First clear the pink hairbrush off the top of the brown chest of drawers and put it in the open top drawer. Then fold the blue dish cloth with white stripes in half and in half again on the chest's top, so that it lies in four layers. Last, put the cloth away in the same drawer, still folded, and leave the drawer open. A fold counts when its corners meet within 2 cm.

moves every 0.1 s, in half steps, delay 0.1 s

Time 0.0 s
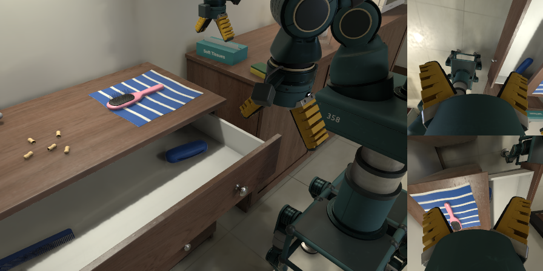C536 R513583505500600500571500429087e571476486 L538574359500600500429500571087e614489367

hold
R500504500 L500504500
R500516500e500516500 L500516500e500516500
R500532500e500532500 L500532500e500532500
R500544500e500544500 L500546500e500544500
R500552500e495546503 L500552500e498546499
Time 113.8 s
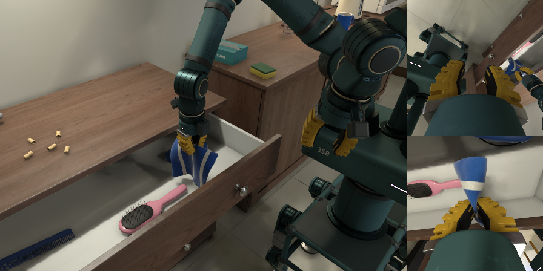C536 R498637427500600500571500571002e534528474 L564590372489599510405487527036e643502370

R530540531497500503500
R533542534496500505500
R536544537496500505500
R538546538494500506500
R540548540494500506500
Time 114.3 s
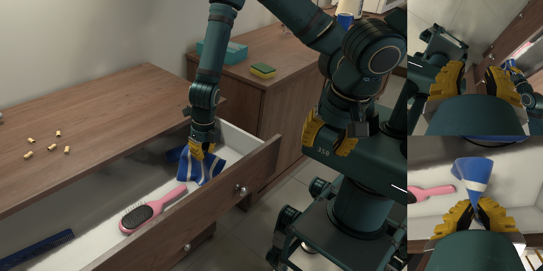C536 R506649434497600497571504570002e533529474 L564590372489599510405487527036e643502370

R540548538e491508489
R539544536497500503500e487516496
R535542534497500503500e484526522
R533540534497500503500e483536545
R530538531497500503500
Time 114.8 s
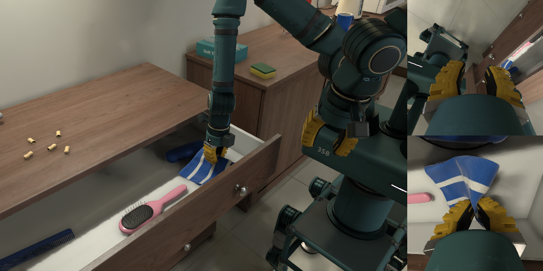C536 R516661444493599493571510570002e530533475 L564590372489599510405487527036e643502370

R524532524497500503500
R519526519497500503500
R511516512
R505506504499500502500
hold
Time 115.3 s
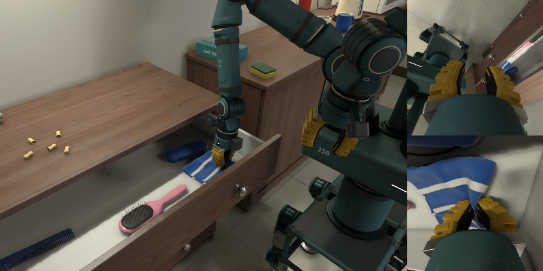C536 R522669450491599490571513570002e528542487 L564590372489599510405487527036e643502370

hold
hold
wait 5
R501500503500500500517
R506498506506498494500
R513496513510500489537
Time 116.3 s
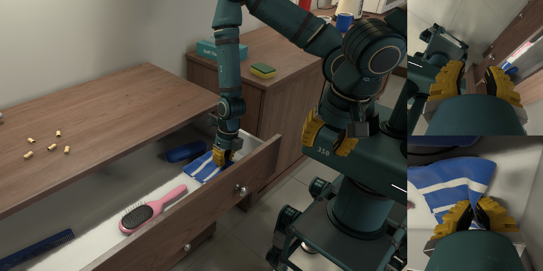C536 R522669450490599490570514570002e528542488 L564590372489599510405487527036e643502370

R515492513513500487500
R515492513513500487500
R508494507
R501494503503500497500
R501478503
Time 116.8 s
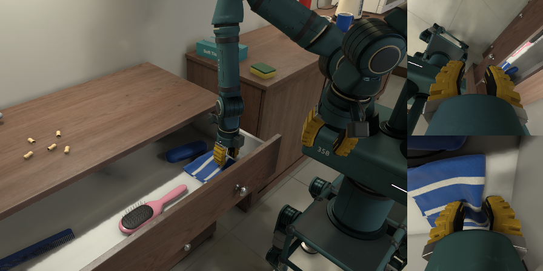C536 R525667453499600499571501571039e528537477 L564590372489599510405487527036e643502370

R500456500
R499444496
R492440491
R481434481
R471426467500500500505
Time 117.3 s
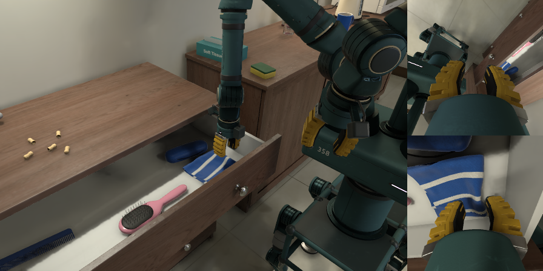C536 R525658453500600500571501571039e535527474 L564590372490599510405487527036e643502370

R462422454
R455422445501500498509
R451424442
R451426442501500498504
R449422442500500500500
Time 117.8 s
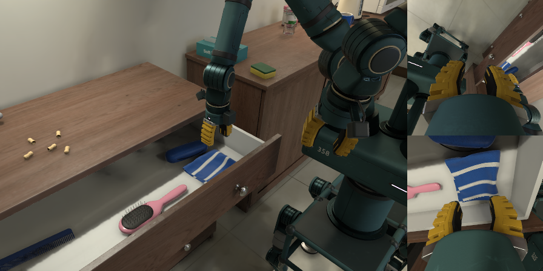C536 R514637441500600500571500571049e545518477 L564590372490599510405487527036e643502370

R454430447
R469454467
hold
R498500499
hold
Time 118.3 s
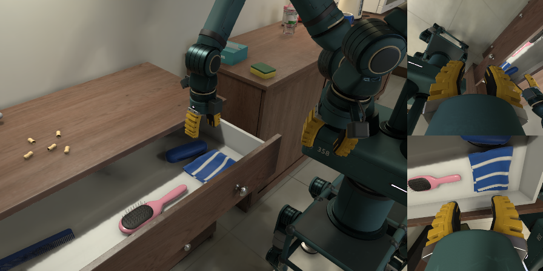C536 R505622431500600500571500571054e547515475 L564590372489599510405487527036e643502370

hold
hold
hold
hold
hold
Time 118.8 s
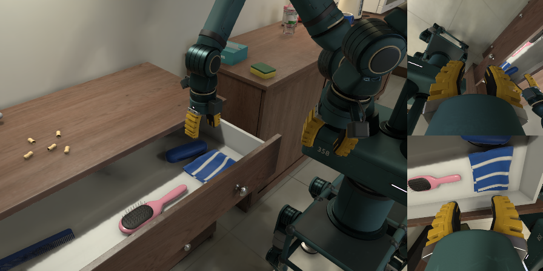C536 R505623430500600500571500571054e547515475 L564590372489599510405487527036e643502370

hold
hold
hold
hold
hold
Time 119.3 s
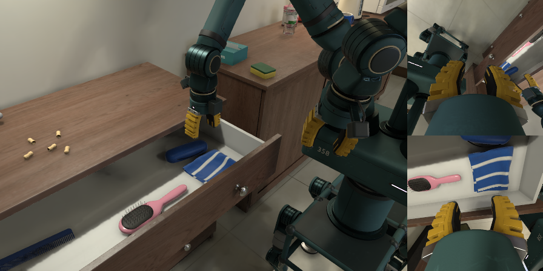C536 R505623431500600500571500571054e547515475 L564590372489599510405487527036e643502370

done
